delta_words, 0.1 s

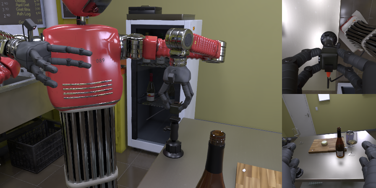R -176 122 589, 93 22 -31, -34 11 -93, 126, tips 18 -74 147, 18 74 147, -18 74 147, -18 -74 147. L 128 307 808, 0 100 0, -91 0 41, 29, tips 18 23 145, 18 -23 145, -18 -23 145, -18 22 145. Camera 505, 0 31 95, 100 -1 0

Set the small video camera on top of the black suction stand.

R right 0 L down 12 near 1 tipaway 0 close 15t500470486i500542476m500542476r500457475
